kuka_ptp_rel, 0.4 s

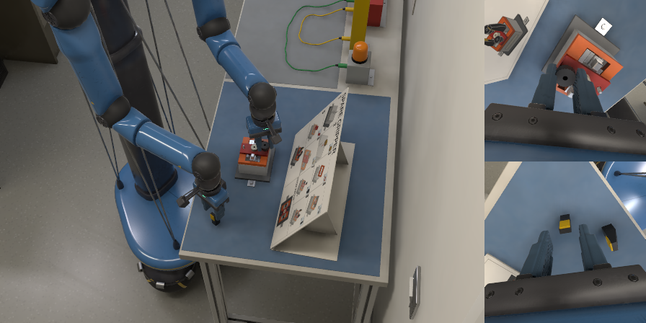R joints -6 1 92 0 -93 -80, 437 -179 75, 0 0 -100, -100 6 0, 38. L joints -23 2 97 0 -99 166, 418 75 109, 0 0 -100, -60 -80 0, 26. Torso joints 818. Base. Camera 1196 -787 1682, -41 40 -82, 75 65 -6

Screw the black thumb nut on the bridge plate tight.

L: PTP_REL {A1 -0.02, A2 0.01, A3 0.04, A4 -0.07, A5 -0.03, A6 -18.39}
L: GRIP(0.1)
